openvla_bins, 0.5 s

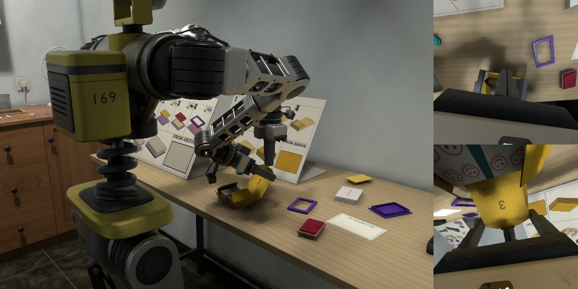R 135 81 1112, 80 39 47, -40 -24 88, 95. L 156 51 1113, 1 96 28, 40 25 -88, 1. Base. Camera 461, -1 -96 -27

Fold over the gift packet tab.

128 128 128 128 128 128 215 127 128 128 128 128 128 12 128 128 128
